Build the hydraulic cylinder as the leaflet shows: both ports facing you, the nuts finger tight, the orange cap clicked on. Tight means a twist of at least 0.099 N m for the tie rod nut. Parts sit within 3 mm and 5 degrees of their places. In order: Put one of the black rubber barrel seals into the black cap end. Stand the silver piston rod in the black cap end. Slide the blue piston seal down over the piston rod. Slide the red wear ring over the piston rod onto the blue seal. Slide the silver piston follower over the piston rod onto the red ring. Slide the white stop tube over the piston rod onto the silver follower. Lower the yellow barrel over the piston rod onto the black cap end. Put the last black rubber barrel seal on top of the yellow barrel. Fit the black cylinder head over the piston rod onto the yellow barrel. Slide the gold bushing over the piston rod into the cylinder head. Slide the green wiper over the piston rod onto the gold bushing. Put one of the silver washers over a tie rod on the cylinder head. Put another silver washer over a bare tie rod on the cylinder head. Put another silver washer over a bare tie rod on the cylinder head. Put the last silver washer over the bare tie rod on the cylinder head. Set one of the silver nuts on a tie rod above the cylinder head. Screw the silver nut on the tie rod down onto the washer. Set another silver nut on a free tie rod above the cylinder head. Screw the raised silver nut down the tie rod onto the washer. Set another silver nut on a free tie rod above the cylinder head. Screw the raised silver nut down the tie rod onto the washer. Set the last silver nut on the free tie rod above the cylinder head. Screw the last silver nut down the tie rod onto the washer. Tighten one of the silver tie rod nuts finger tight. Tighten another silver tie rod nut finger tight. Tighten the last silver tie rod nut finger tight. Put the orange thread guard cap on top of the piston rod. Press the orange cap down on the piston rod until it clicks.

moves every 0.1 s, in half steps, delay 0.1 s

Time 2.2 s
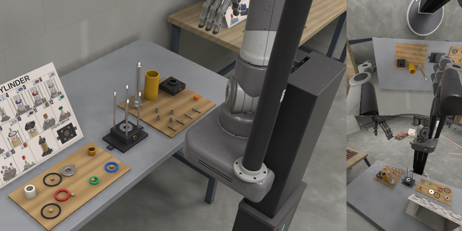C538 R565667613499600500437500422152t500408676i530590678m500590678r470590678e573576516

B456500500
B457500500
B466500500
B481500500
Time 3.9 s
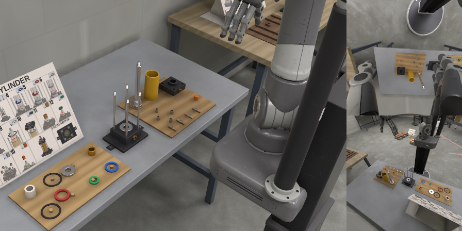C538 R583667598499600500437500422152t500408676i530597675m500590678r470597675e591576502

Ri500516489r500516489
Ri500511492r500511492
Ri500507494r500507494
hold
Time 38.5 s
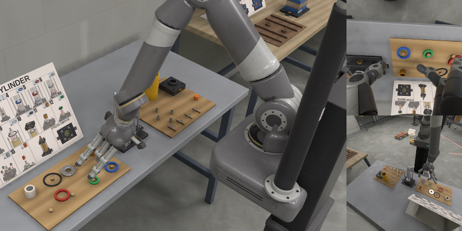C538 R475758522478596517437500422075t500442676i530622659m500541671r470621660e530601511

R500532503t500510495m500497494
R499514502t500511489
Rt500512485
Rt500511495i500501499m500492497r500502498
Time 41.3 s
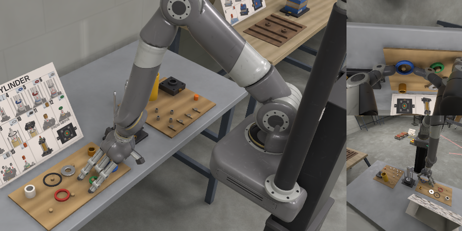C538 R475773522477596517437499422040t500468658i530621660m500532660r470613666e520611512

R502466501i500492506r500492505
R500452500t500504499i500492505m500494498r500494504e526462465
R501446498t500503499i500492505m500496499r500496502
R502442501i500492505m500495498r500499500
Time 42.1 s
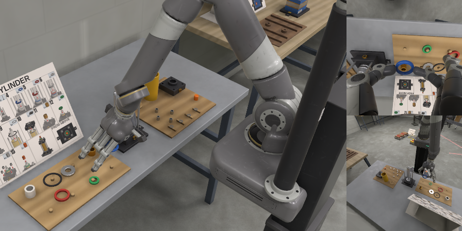C538 R475746523477596518437500422040t500468658i530603672m500531660r470603672e537595512

R502398517i500494503r500495502
R504402534m500493498r500496502
R509410553
R512422568i500498501r500497501
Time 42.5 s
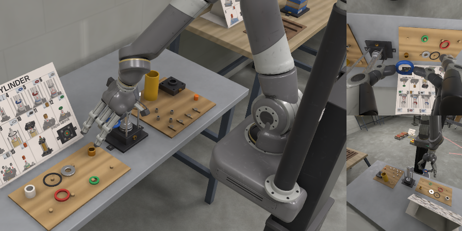C538 R476724528477596518437500422040t500468658i530597675m500532660r470597675e557585514

R516436582
R517446593
R519452595
R519456595
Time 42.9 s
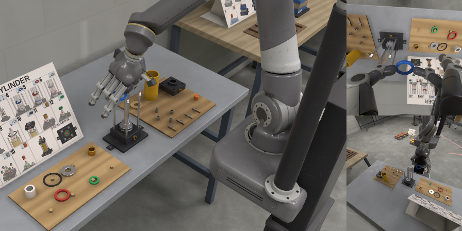C538 R480710547477596518437500422040t500468658i530595676m500532660r470594676e569582515

R518472589
R517496578502500501500
R509536549507500508500
R503570518513500513500m500494498
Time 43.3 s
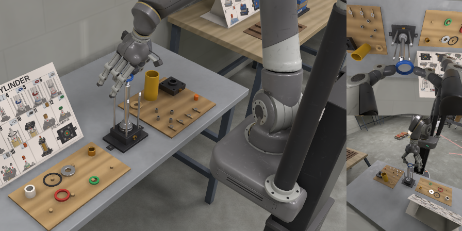C538 R483706565476595518437499422040t500468658i530595676m500532660r470594676e573582519

R501568498513500513500i500501500m500493497r500502499
R502546494510500510500r500501500
R504534495507500508500i500499500
R503532497507500508500i500499500
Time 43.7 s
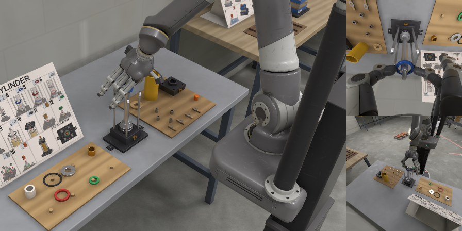C538 R484719566469592525437500422040t500468658i530596676m500532660r470596676e568584521

R501532498507500508500t500504498i500499500m500494498
R500530497505500507500i500501499
R501524498503500505500m500493497
R501516498505500504500i500501500
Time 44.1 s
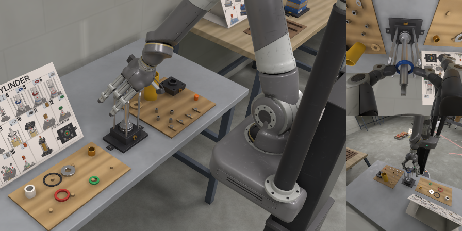C538 R484726566464589528437499422040t500468658i530595676m500532660r470595676e561585518

R501510498m500494498
R501512496502500501500i500503499m500495498r500503498
R504518498t500503499i500504498r500505497
R501516498503500503500i500508496m500496499r500509496e451510450
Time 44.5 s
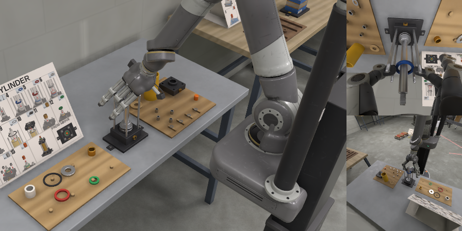C538 R484730565462588530437499422040t500468658i530597675m500532660r470597675e555586512

R499508502505500504500i500509495r500509495e448512440
R497508500505500504500i500508495r500508496
R500510500503500503500r500505497
R502512501503500503500i500503498
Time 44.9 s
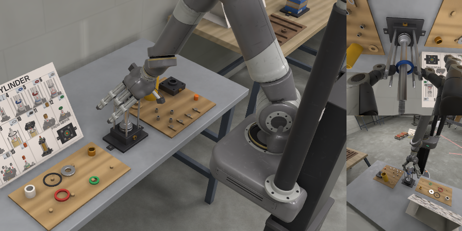C538 R484732565460586532437500422040t500468658i530607670m500532661r470607670e545588502

R502510501505500504500i500502499r500502499
R498512499i500502499m500496498
R498512499502500504500
R502516501503500505500
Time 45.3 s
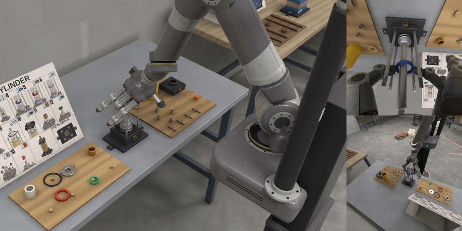C538 R484735565458584533438500422040t500468658i530610668m500532660r470610668e539591497

R503530500507500508500r500501499
R500546497511500514500
R499552502515500517500i500499501m500495498r500499500
R503548503513500513500t500503499i500497502m500494498r500497502
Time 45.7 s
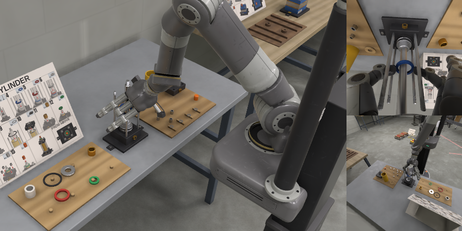C538 R483743565451579538438499422040t500468658i530610668m500532660r470611668e527600490

R504544501508500509500t500504499i500495503r500494503
R503532500i500494503m500493498r500493504
R500518500503500503500t500504498i500493504r500492504
R502506501502500501500i500493504m500494498r500493504
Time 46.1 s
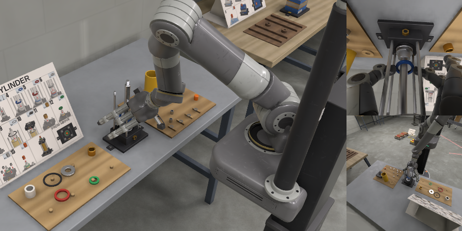C538 R484751566447574542437500422040t500468659i530604671m500532660r470604671e515613486

Rt500503499i500498501m500496499r500498501
Ri500504498r500504498
Ri500507496r500508496
Rt500502499i500507496r500507496
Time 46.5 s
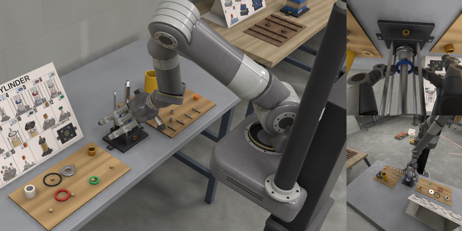C538 R484751566447573542438500422040t500469658i530603672m500532660r470602672e514614486

Ri500505497r500505497
hold
hold
R502508501
R502516504i500501499r500502499
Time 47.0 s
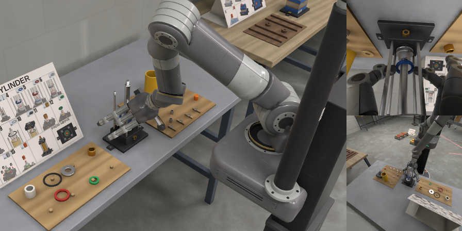C538 R484751566447574542438500422040t500469658i530609669m500532660r470609669e514614486

R500518503
R500516500
R500510500
R501506498
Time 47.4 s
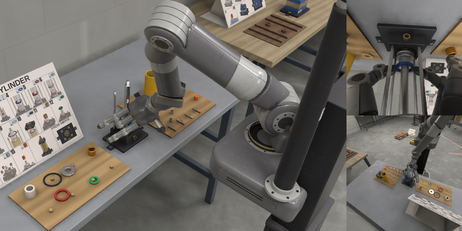C538 R484755566447573542438500422040t500469658i530610668m500532660r470611668e512617487

R503504497
R503504497
R501504498
R500504500
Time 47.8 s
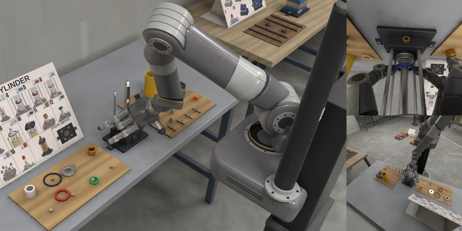C538 R484756566447574542438500422040t500469658i530610668m500532660r470611668e511619487

R499506502
R499508502
R500510500
R502510501
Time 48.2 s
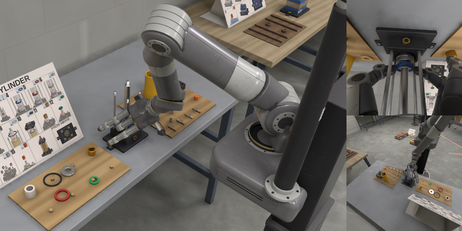C538 R484757566447574542438500422040t500468658i530610668m500532660r470611668e510620487

R502508501
R500504500
hold
hold
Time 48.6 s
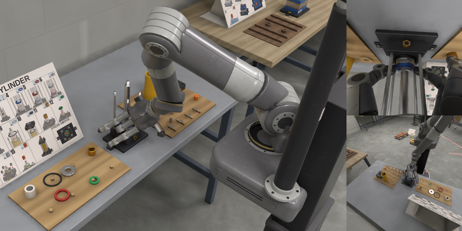C538 R484759566447574542438500422040t500468658i530610668m500532660r470611668e509622488

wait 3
Rt500501499m500498499
Rt500499500m500499500
Rt500498500m500502500
Rt500497500m500503500
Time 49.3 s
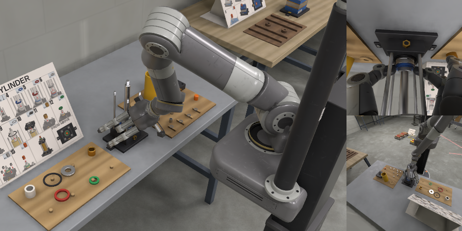C538 R484759566447574542438500422040t500468658i530610668m500532660r470611668e509622488

Rt500496500i500503498r500503498
Ri500509494r500508494
Ri500511492r500510492
Ri500510492r500509492
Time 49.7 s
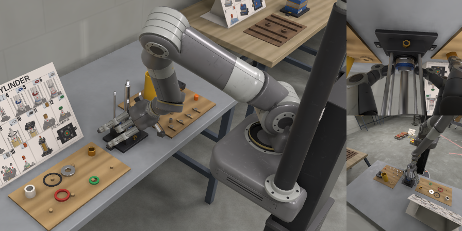C538 R484759566447574542438500422046t500465658i530616664m500534661r470615664e509622488

Rr500507495
Ri500504497
Ri500502498
Ri500501499r500501499
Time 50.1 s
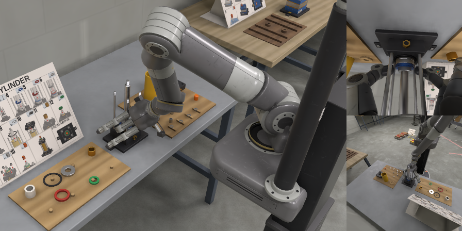C538 R484759566447574542438500422047t500464658i530624657m500535661r470624657e509622488

hold
hold
Re510484526
Re518474548
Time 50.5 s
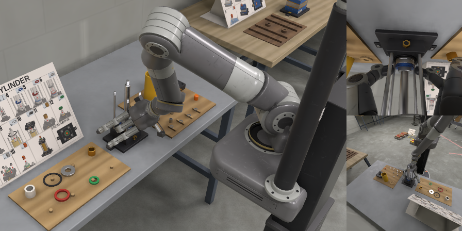C538 R484759566447574542438500422047t500464658i530621660m500535661r470625657e509622488

Ri500503497e521474550
R500500500e522476549
Re522478549
Ri500503497e522480549
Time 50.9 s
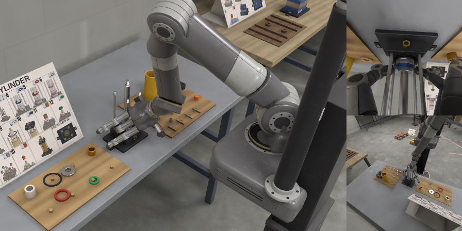C538 R484759566447573543437500422047t500464658i530620661m500535661r470625657e513616498

Re522480549
Ri500503497e524484547
Ri500503497e526486547
Ri500506494e524488540
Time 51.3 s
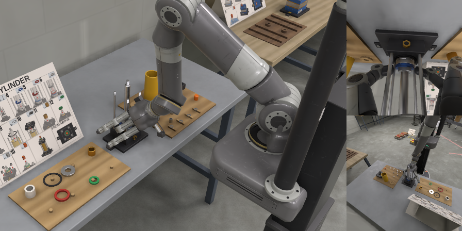C538 R484759566447573543437500422047t500464658i530618663m500535661r470625657e518612508

Ri500507494
hold
Ri500505496
Ri500502498
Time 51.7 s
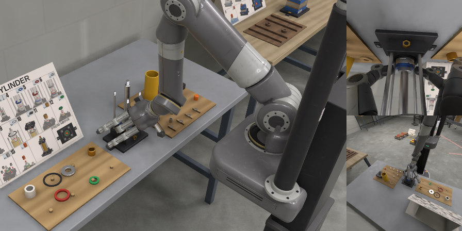C538 R484759566447573542438500422047t500464658i530623658m500535661r470625657e521611513

Ri500501499
R500494500
R500476500
R500454500498500499500
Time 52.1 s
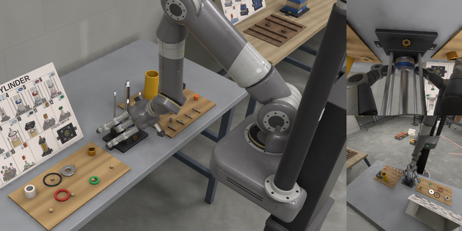C538 R484758566447574542438500422047t500464658i530624657m500535661r470625657e521610513

R500430500495500493500
R500416500490500490500
R498418499487500484500
R497426503484500479500
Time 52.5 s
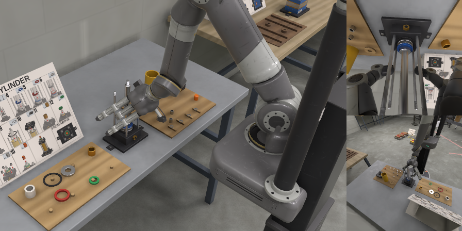C538 R484742566451578539438499422047t500464658i530624657m500535661r470625657e534597509

R496426505484500479500
R499422504485500483500
R500418503489502486500e584466514
R499406502e576468489
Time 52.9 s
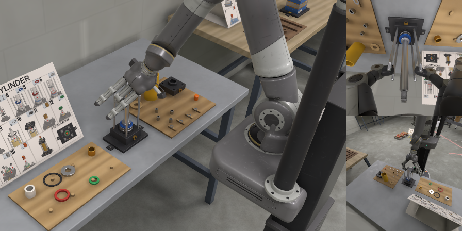C538 R485726566462588530437500422047t500464658i530624657m500535661r470625657e555585510

R495402493495498496500t500499500e570472474
R486414476497494497500
R472440455497488497500
R459484433497484495500
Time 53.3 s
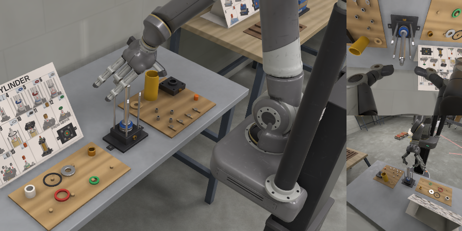C538 R483706562464589527440500420048t500463658i530624657m500535661r470625657e570579505

R450526421497482495500
R450546421497480495500
R455550422495480496500t500499501
R455550422497482497500
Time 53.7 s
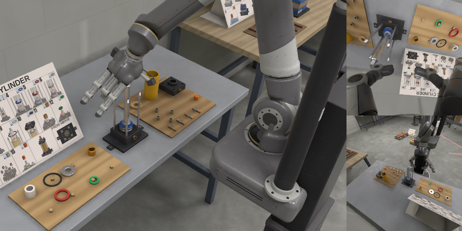C538 R472712545465592520452500412048t500463658i530624657m500535661r470625657e565580504

R455552422498482496500
R455552422498482496500
R455552422497480497500
R456554424497480497500
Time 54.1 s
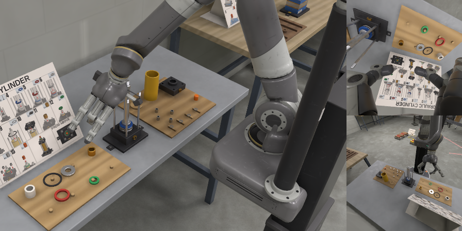C538 R462723528466593513465500406049t500462659i530624657m500535661r470625657e553585505

R456554424498482496500m500501501
R455554422498482496500
R453552424498480496500
R457552426498480496500
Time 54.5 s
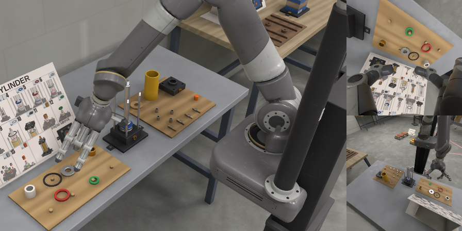C538 R452736510468594507479500402049t500462659i530624657m500535661r470625657e539592503

R458554428498482496500
R460562429500484497500
R463572434500484497500t500500501m500500501
R473580450498488499500
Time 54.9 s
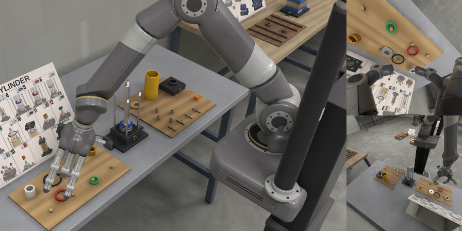C538 R443749494471596502492500400050t500462659i530624657m500536661r470625657e525603499

R481580469498492499500
R491562485
R498542496
R502520501
